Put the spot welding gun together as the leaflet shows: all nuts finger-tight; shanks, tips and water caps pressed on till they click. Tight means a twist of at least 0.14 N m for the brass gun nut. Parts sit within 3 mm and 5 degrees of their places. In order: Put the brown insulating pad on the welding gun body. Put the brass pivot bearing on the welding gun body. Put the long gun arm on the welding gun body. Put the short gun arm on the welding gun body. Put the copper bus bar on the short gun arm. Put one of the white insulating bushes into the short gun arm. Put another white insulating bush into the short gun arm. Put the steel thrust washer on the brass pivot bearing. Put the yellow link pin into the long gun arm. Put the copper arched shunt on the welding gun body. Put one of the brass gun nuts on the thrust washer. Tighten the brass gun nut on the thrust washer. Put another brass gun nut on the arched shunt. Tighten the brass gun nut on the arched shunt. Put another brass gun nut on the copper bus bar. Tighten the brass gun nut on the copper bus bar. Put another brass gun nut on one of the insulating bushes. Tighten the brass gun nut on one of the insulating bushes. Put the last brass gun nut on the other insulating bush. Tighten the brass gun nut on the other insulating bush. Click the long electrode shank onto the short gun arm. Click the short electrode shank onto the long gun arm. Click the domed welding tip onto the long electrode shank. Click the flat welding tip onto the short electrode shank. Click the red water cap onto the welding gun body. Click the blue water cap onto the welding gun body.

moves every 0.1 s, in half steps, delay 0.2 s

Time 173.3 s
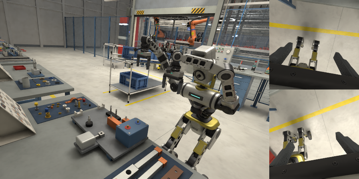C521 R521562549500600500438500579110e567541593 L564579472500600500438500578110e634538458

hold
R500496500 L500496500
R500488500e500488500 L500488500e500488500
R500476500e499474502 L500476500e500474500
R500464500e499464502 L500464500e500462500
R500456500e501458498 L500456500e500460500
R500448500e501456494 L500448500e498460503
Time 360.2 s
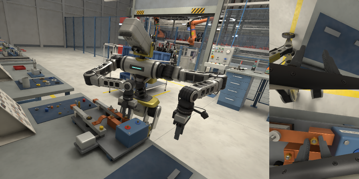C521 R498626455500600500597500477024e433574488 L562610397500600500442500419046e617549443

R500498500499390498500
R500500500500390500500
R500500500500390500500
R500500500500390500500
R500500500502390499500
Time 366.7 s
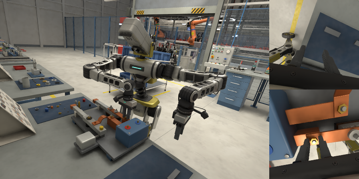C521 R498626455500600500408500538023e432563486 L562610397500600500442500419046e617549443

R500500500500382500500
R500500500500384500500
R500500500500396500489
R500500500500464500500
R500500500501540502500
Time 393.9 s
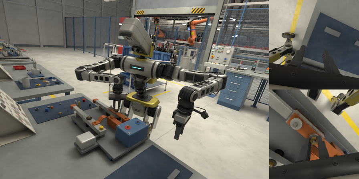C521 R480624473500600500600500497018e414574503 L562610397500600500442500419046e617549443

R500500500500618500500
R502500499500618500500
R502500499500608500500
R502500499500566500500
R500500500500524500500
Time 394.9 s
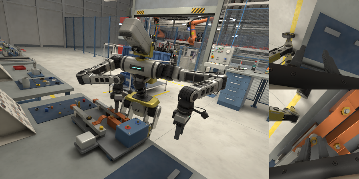C521 R480624473500600500526500403019e416580504 L562610397500600500442500419046e617549443

R498500501500398500500
R500500503500394500500
R500498500500392500500
R500500500500390500500
R500500500500390500500
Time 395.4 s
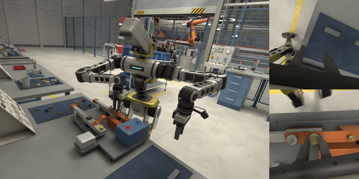C521 R480624473500600500592500461024e415575503 L562610397500600500442500419046e617549443

R500500500502392499500
R500500500502392499500
R500500500500392500500
R500498500499392498500
R500500500500390500500
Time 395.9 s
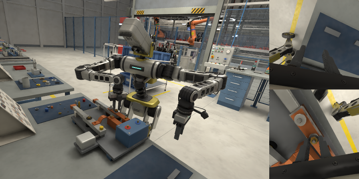C521 R480624473500600500573500568024e414570502 L562610397500600500442500419046e617549443

R500500500500390500500
R500500500500392500500
R500500500500392500500
R500500500500392500500e497476497
R500500500500392500500
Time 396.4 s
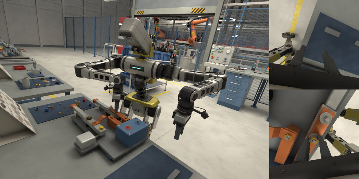C521 R480624473500600500488500599024e414566501 L562610397500600500442500419046e617549443

R500500500500392500500
R500500500502390499500
R500500500500390500500
R500500500500404500489
R500500500500470500500
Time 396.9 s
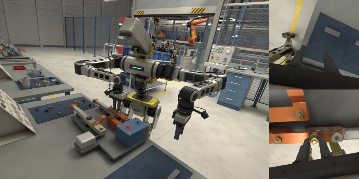C521 R480624473500600500408500539024e413562500 L562610397500600500442500419046e617549443

R500500500500542500500
R502500499500584500500
R502500499500602500500
R500500500500608500496
R500500500500608500500
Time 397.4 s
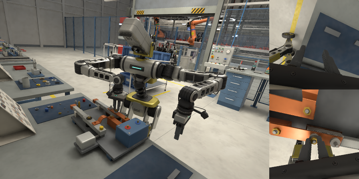C521 R480624473500600500415500552016e413563501 L562610397500600500442500419046e617549443

R500500500500608500500
R500500500500610500500
R500500500500610500500
R500500500500608500500
R500500500500608500500
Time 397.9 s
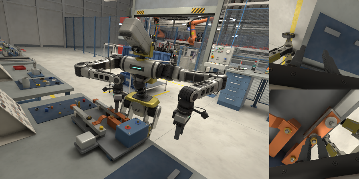C521 R480624473500600500502500600016e414568501 L562610397500600500442500419046e617549443

R500500500500608500500
R500500500500608500500
R500500500500610500500e501510502
R500500500500610500500
R501500502500608500500
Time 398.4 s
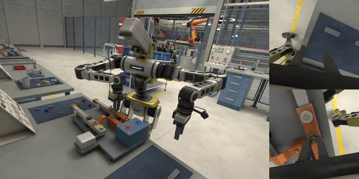C521 R480624473500600500587500549016e414572502 L562610397500600500442500419046e617549443

R501500502500608500500
R501500502500608500500
R501500502500608500500
R501500502500608500500
R501500502500608500500
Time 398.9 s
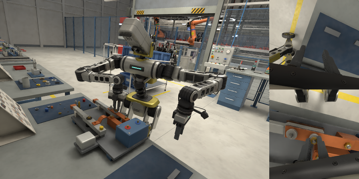C521 R480624473500600500586500449016e415577503 L562610397500600500442500419046e617549443

R503500500502602499500
R503500500502564499500
hold
R503500500500502500500
hold
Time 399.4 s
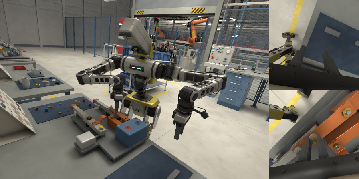C521 R480624473500600500523500403016e416581504 L562610397500600500442500419046e617549443

R503500500500494500510
R503500500500468500507
R500500500500436500500
R499500498500408500500
R500500500500392500500
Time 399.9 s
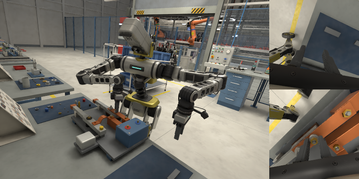C521 R480624473500600500539500408023e416580504 L562610397500600500442500419046e617549443

R500500500500386500500
R500500500500382500500
R498500501500382500500
R500500500502384499500
R500498500502384499500
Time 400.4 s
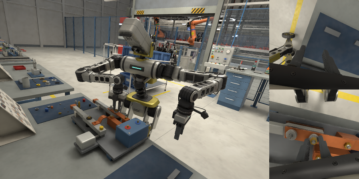C521 R480624473500600500599500488023e414574502 L562610397500600500442500419046e617549443

R500500500500382500500
R500500500500382500500
R500500500500382500500e499478496
R500500500500384500500
R500500500499384498500
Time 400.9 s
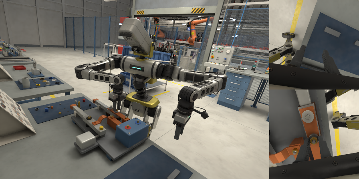C521 R480624473500600500553500585023e414569501 L562610397500600500442500419046e617549443

R500500500500382500500
R500500500500382500500
R500500500502384499500
R499498498500384500500
R499500498500382500500
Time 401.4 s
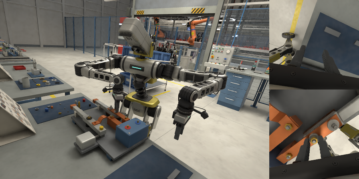C521 R480624473500600500447500585023e413564501 L562610397500600500442500419046e617549443

R501500502500382500500
R500500500500384500500
R500500500500384500500
R500500500500382500500
R500500500500396500489
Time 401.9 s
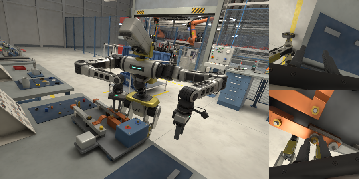C521 R480624473500600500401500489023e413561500 L562610397500600500442500419046e617549443

R500500500500464500500
R500500500500540500500
R501500502500586500500e500502500
R501500502500608500500
R501500502500616500500
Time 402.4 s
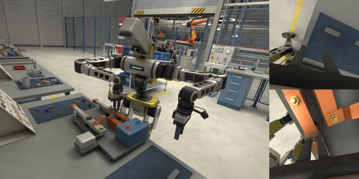C521 R480624473500600500409500459016e414560500 L562610397500600500442500419046e617549443

R501500502500618500500
R501500502502618499500
R501500502502618499500
R501500502500616500500
R501500502500616500500
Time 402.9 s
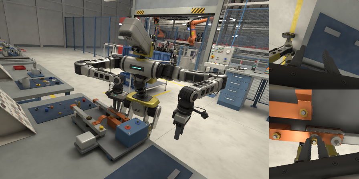C521 R480624473500600500423500564016e413564501 L562610397500600500442500419046e617549443

R503500500500618500500
R503500500500618500500
R503500500499618498500
R503500500499618498500
R503500500500616500500e501512502
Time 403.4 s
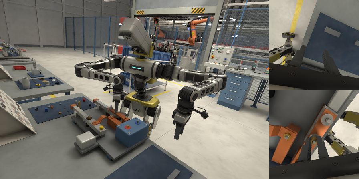C521 R480624473500600500535500594016e414568502 L562610397500600500442500419046e617549443

R502500499500616500500
R502500499500618500500
R502500499500618500500
R502500499500618500500
R502500499500618500500
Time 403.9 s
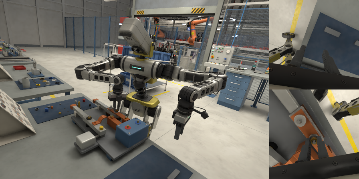C521 R480624473500600500598500520016e414573502 L562610397500600500442500419046e617549443

R502500499500616500500
R502500499498616501500
R502500499498618501500
R500500500500610500500
R500500500500568500500
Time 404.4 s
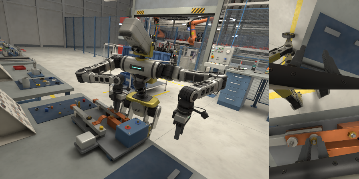C521 R480624473500600500551500414016e416579504 L562610397500600500442500419046e617549443

hold
hold
R500500500500500500500
R500500500500494500510
R500500500500468500507
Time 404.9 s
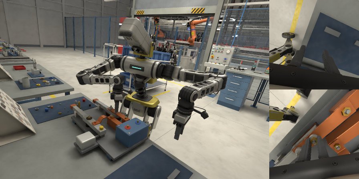C521 R480624473500600500523500403016e416581504 L562610397500600500442500419046e617549443

R500500500500438500500
R500500500500410500500
R500500500500392500500
R500500500500384500500
R500500500502384499500
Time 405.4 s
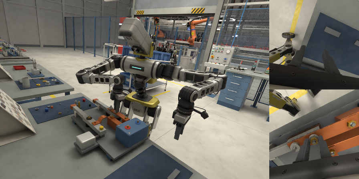C521 R480624473500600500570500429023e415577503 L562610397500600500442500419046e617549443

R500500500500384500500
R500500500500382500500
R500498500500382500500
R500500500499384498500
R500500500500384500500
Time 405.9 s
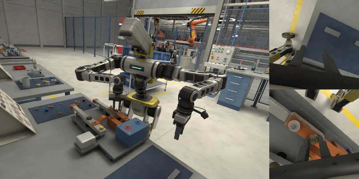C521 R480624473500600500590500543023e414572502 L562610397500600500442500419046e617549443

R500500500500382500500
R500500500502382499500
R500500500500384500500e499478496
R500500500500384500500
R500498500500382500500
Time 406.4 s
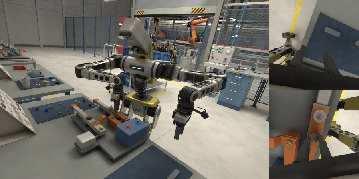C521 R480624473500600500511500599023e414567501 L562610397500600500442500419046e617549443

R500500500500382500500
R500500500500382500500
R500500500500384500500
R500500500500384500500
R500500500500382500500
